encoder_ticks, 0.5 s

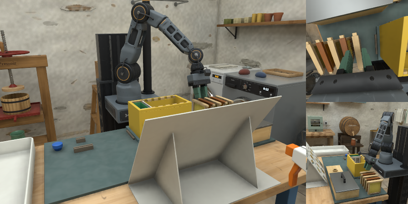R joints -43 12 121 -23 35 61, 390 254 151, 32 0 -95, 0 -100 0, 27. Torso joints 492. Base. Camera 1263 -392 441, -87 39 -29, 41 91 -1
1555,2185,3428,1787,2446,2738,27,492,0,0,2048

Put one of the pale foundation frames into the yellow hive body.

1557,2209,3438,1770,2413,2758,27,492,0,0,2048
